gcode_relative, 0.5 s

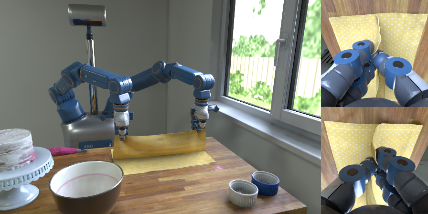R 537 118 130, -13 1 -99, -99 0 13, 0, tips 0 -5 116, 17 9 120, -17 10 120. L 530 473 131, -13 0 -99, 99 0 -13, 0, tips 0 5 116, 17 -9 120, -17 -7 119. Camera 1453 34 469, -94 26 -23, 26 96 1

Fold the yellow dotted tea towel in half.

T1 G91 G1 X-60.4 Y-0.3 Z62.6 A0.1 B-0.6 C-0.1 S0.1
T2 G91 G1 X-64.3 Y0.6 Z62.5 A0.0 B-0.7 C0.0 S0.0
